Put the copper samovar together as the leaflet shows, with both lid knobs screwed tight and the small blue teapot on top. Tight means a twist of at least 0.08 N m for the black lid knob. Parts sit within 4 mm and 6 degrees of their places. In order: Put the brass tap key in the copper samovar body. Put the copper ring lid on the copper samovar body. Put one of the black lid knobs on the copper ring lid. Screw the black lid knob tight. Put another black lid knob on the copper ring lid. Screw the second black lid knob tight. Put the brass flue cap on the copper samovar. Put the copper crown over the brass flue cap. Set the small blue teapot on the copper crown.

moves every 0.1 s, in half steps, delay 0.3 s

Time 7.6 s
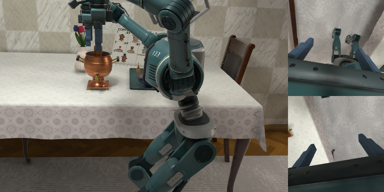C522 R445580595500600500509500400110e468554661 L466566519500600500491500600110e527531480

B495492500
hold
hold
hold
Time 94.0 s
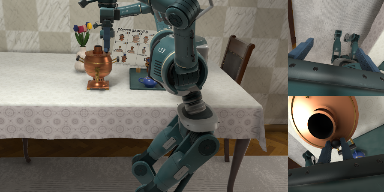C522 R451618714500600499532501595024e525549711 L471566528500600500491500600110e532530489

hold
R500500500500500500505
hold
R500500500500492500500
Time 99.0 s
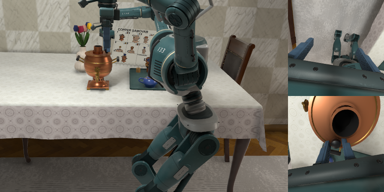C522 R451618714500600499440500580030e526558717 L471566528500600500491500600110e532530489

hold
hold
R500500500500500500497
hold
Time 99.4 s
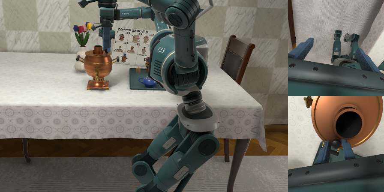C522 R451618714500600499436501577029e526558717 L471566528500600500491500600110e532530489

R500500500500500500497
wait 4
R500500500500524500500
R500500500500546500500
R500500500500556500500
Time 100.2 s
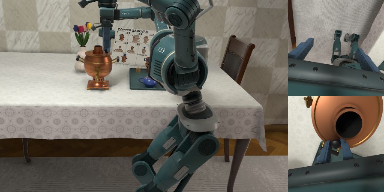C522 R451618714500600499436501576025e526558717 L471566528500600500491500600110e532530489

R500500500500556500500
R500500500500556500500
R500500500500558500500
R500500500500558500500e498476484
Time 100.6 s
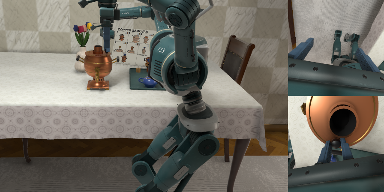C522 R451618714500600499457501590025e526556716 L471566528500600500491500600110e532530489

R500500500500556500500
R500500500500556500500
R500500500500556500500
R499500498500556500500
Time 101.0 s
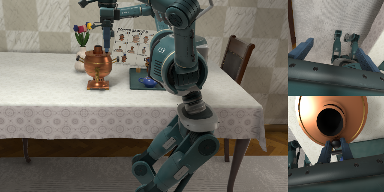C522 R451618714500600499497501600025e526552714 L471566528500600500491500600110e532530489

R499500498500552500500
R499500498500534500500
hold
hold
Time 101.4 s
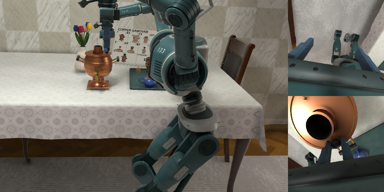C522 R452618714499600500537501593025e525548711 L471566528500600500491500600110e532530489

hold
R500500500500500500505
hold
hold
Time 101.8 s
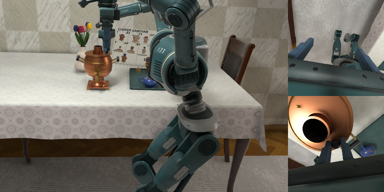C522 R451618714499600500550501586025e525547710 L471566528500600500491500600110e532530489

hold
R500498500500476500500
R500498500500432500500
R500500500500400500500
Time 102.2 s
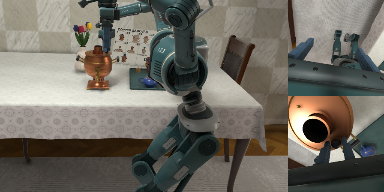C522 R451618714499600500550501586030e525547710 L471566528500600500491500600110e532530489

R500502500500388500500
R500502500500386500500
R500500500500386500500
R501500502500412500500
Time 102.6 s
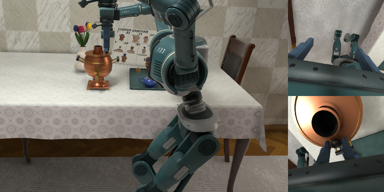C522 R451618714500600499502501600030e526551713 L471566528500600500491500600110e532530489

R499500503500454500500
R500500500
hold
R500500500500502500497
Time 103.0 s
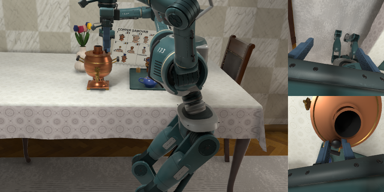C522 R451618714500600499437501578030e526558717 L471566528500600500491500600110e532530489

hold
R500500500500500500497
hold
R500500500502500499497
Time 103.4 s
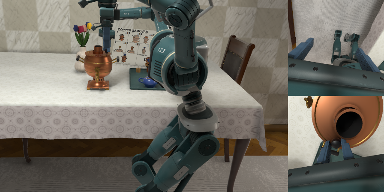C522 R451618714500600499436501577027e526559717 L471566528500600500491500600110e532530489

hold
R500500500500500500500
hold
hold
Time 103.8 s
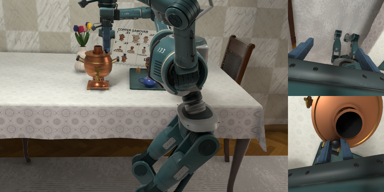C522 R451618714500600500436500577024e526558717 L471566528500600500491500600110e532530489

R500500500500522500500
R500500500500546500500
R500498500500556500500
R500498500500558500500
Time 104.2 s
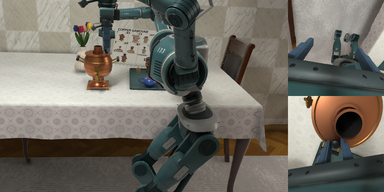C522 R451618714500600500437500577024e526558717 L471566528500600500491500600110e532530489

R500498500500556500500
R500498500500556500500
R500498500500556500500
R498500501500556500500e497476486
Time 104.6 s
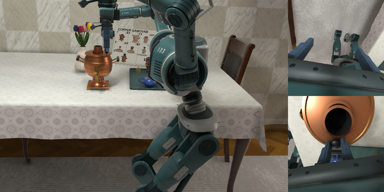C522 R451618714500600499472501596024e526555715 L471566528500600500491500600110e532530489

R498500501500556500500
R498500501500558500500
R498500501500556500500
R498500501500552500500
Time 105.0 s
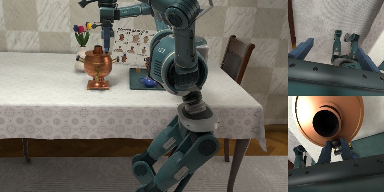C522 R451618714500600499512501599024e526552713 L471566528500600500491500600110e532530489

R498500501500534500500
hold
hold
hold
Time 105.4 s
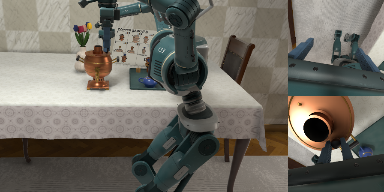C522 R451618714500600499548501588024e525548710 L471566528500600500491500600110e532530489

R498500501501500502505
hold
R500500500500498500500
hold
R500500500500474500500
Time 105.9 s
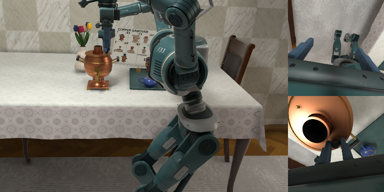C522 R451618714500600499551501586028e525547710 L471566528500600500491500600110e532530489

R500500500500432500500
R502500499500400500500
R503502501500388500500
R502502499500386500500
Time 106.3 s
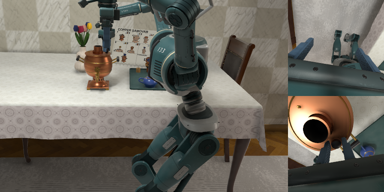C522 R451618714500600500545501589029e525548710 L471566528500600500491500600110e532530489

R500500500500386500500
R500500500500410500500
R500500500500454500500
R500500500
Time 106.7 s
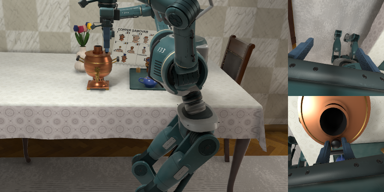C522 R452618714500600499472501596029e526555715 L471566528500600500491500600110e532530489

hold
R500500500500502500497
hold
R500500500500500500497
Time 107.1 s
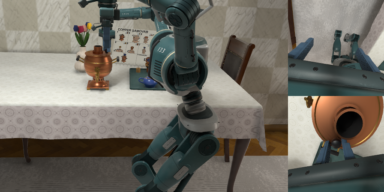C522 R451618714500600499435501576029e526559717 L471566528500600500491500600110e532530489

hold
R500500500500500500497
hold
hold
hold
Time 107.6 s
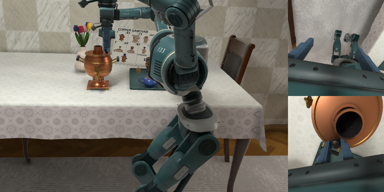C522 R451618714500600499436501577025e526559717 L471566528500600500491500600110e532530489

R500500500500522500500
R500500500500546500500
R500500500500556500500
R498500501500556500500
R498500501500556500500
R498498501500556500500
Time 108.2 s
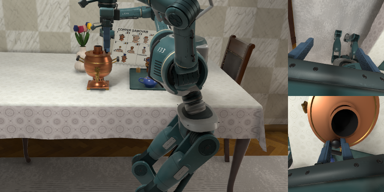C522 R451618714500600499453501588025e526557717 L471566528500600500491500600110e532530489

R498498501500556500500
R498498501500558500500
R498498501500558500500e496474484
R498498501500556500500
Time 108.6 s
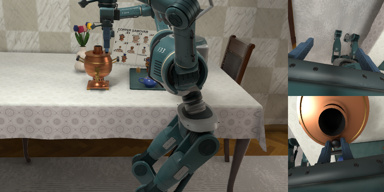C522 R451618714500600499491501600025e526554715 L471566528500600500491500600110e532530489

R500500500500556500500
R500500500500552500500
R500500500500534500500
hold
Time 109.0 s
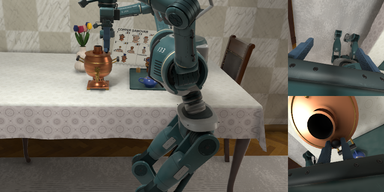C522 R451618714500600499532501595025e525549712 L471566528500600500491500600110e532530489

hold
hold
R500498500500500500505
hold
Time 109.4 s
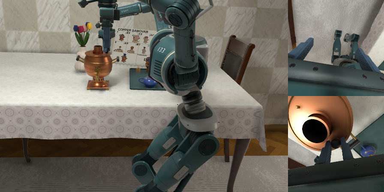C522 R451618714500600499550501586025e525547710 L471566528500600500491500600110e532530489

hold
hold
R500500500500476500500
R500502500500432500500
R500502500500398500500
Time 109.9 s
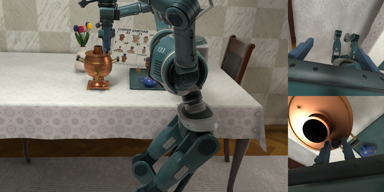C522 R451618714500600499550501586030e525547710 L471566528500600500491500600110e532530489

R501502502500388500500
R500500500500388500500
R500498500500386500500
R500498500500410500500
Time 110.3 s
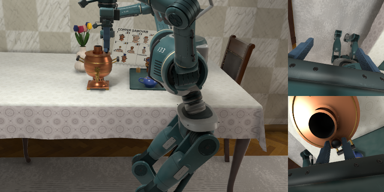C522 R451618714500600499512501599030e526551713 L471566528500600500491500600110e532530489

R500500500500454500500
hold
hold
R500500500500500500497
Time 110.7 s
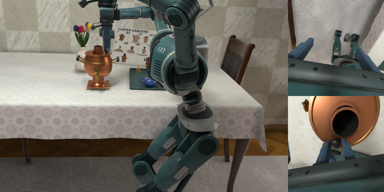C522 R451618714500600499440501580030e526558717 L471566528500600500491500600110e532530489

hold
hold
R500500500500500500497
hold
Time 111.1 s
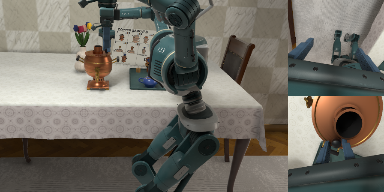C522 R451618714500600499436501577029e526558717 L471566528500600500491500600110e532530489

R500500500500500500497
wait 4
R500500500500524500500
R500500500500546500500
R500500500500556500500
R500500500500556500500
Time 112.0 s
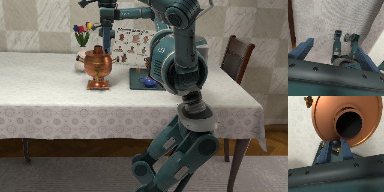C522 R451618714500600499436501576025e526558717 L471566528500600500491500600110e532530489

R500500500500556500500
R500500500500556500500
R500500500500558500500
R500500500500558500500
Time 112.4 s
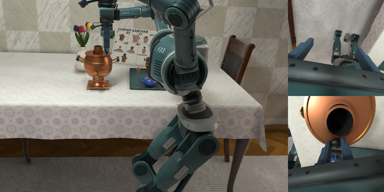C522 R451618714500600499467501594025e526556716 L471566528500600500491500600110e532530489

R500500500500556500500
R500500500500556500500e495476482
R500500500500556500500
R498500501500552500500
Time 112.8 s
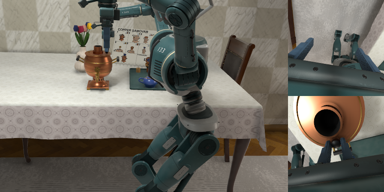C522 R451618714500600499507501600025e526552714 L471566528500600500491500600110e532530489

R499500503500534500500
hold
hold
hold
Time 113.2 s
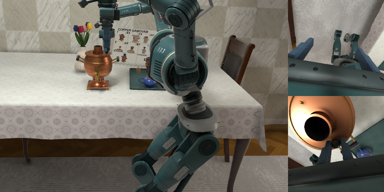C522 R451618714499600500545501589025e525548711 L471566528500600500491500600110e532530489

R500500500500500500505
hold
hold
hold
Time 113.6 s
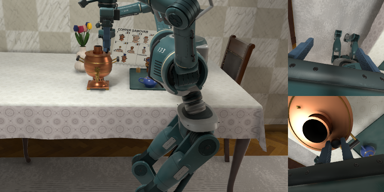C522 R451618714499600500550501587025e525547710 L471566528500600500491500600110e532530489

R500500500500476500500
R500500500500432500500
R498500501500400500500
R500500500500388500500
R500500500500386500500
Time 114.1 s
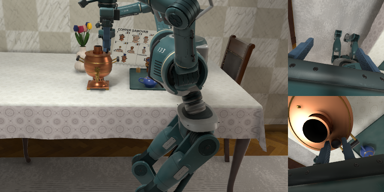C522 R451618714500600500545501589030e525548711 L471566528500600500491500600110e532530489

R500500500500386500500
R500500500500410500500
R500500500500454500500
hold
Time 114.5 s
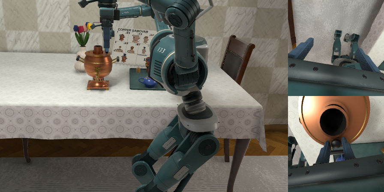C522 R451618714500600499472501596030e526555715 L471566528500600500491500600110e532530489

hold
R500502500500500500497
hold
R500500500500500500497
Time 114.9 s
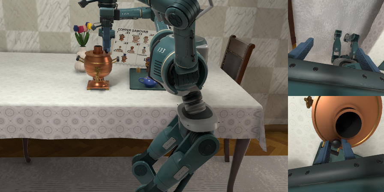C522 R451618714500600499436501577030e526559717 L471566528500600500491500600110e532530489

hold
R500500500500502500497
hold
hold
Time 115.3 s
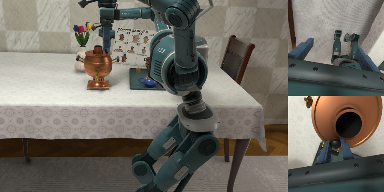C522 R451618714500600499436501577025e526559717 L471566528500600500491500600110e532530489

hold
R500500500500522500500
R500500500500544500500
R500500500500556500500
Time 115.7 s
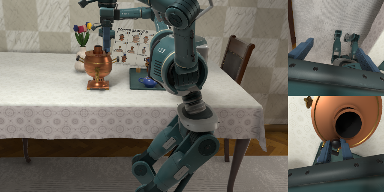C522 R451618714500600499436501577024e526559717 L471566528500600500491500600110e532530489

R500500500500556500500
R500500500500556500500
R500500500500556500500
R500500500500558500500
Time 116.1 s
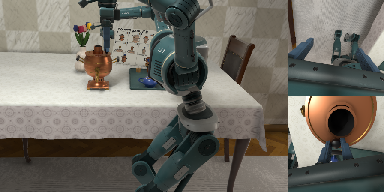C522 R451618714500600499462501593024e526557716 L471566528500600500491500600110e532530489

R500500500502558499500
R500500500499556498500
R500498500500556500500
R500498500500556500500
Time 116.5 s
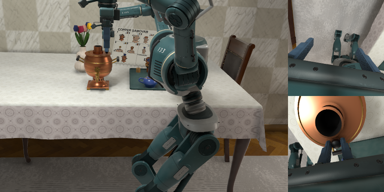C522 R451618714499600499502501600024e526553714 L471566528500600500491500600110e532530489

R500498500500552500500e495476482
R500500500500534500500
hold
hold
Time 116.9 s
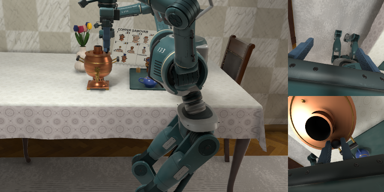C522 R451618714500600499541501591024e525550712 L471566528500600500491500600110e532530489

hold
R500498500500500500505
hold
hold
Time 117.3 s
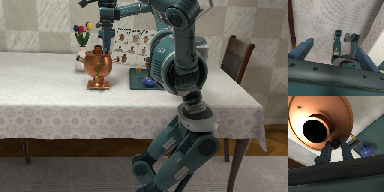C522 R451618714500600499550501586024e525547710 L471566528500600500491500600110e532530489

hold
R500500500500474500500
R500500500500432500500
R500500500500400500500
R502502499500388500500
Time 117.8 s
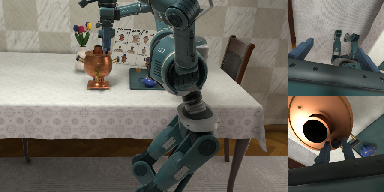C522 R451618714500600499551501586029e525547710 L471566528500600500491500600110e532530489

R502502499500386500500
R500500500500386500500
R501500502500412500500
R501502502500454500500
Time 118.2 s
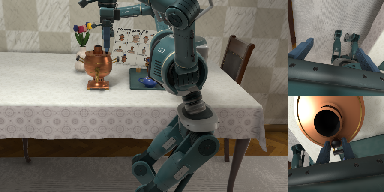C522 R451618714500600499492501600029e526553714 L471566528500600500491500600110e532530489

R500500500
hold
R500500500500500500497
hold
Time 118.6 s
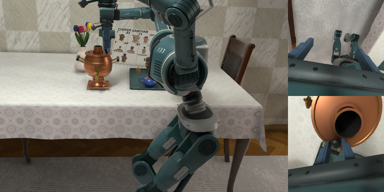C522 R452618714500600499436501577029e526559717 L471566528500600500491500600110e532530489

R500500500500500500497
hold
hold
hold
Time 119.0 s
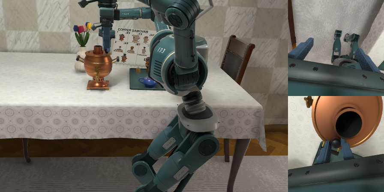C522 R451618714500600499436501576025e526559717 L471566528500600500491500600110e532530489

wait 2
R500500500500522500500
R500500500500546500500
R499500498500556500500
R499500498500558500500
R500500500502558499500
